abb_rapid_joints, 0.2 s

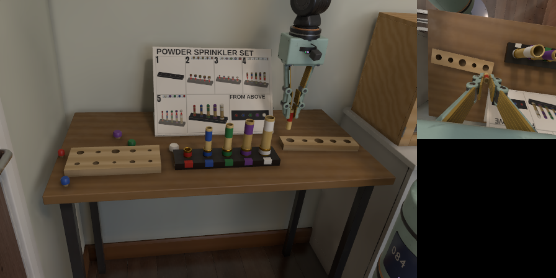R joints 59 20 130 -1 31 32, 300 -455 923, -2 1 -100, 100 0 -2, 16. Torso joints 20. Base. Camera 766 509 1368, -18 -86 -48, -98 17 6
MoveAbsJ [59.0,19.5,130.4,-1.0,31.0,32.0], vmax, fine, tool0;
g_MoveTo 15.5;
Set_torso [20.2];
Set_base [0.0,0.0,0.0];

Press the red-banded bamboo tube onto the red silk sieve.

MoveAbsJ [54.1,19.4,128.0,0.2,32.7,35.7], vmax, fine, tool0;
g_MoveTo 0.0;
Set_base [-0.2,-0.1,0.0];
